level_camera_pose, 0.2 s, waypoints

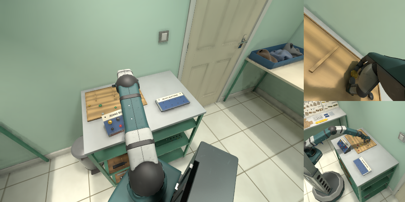R -228 744 848, 0 100 0, -26 0 97, 11, tips 17 27 107, 18 64 108, 6 44 72. Base. Head -60 46. Camera 748, 0 72 70, 100 0 0
R443686462500600500474500597011t500500500i500500500m500500500 B500500500 E500500

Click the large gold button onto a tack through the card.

R443686462500600500474500597010t500501500i500499500
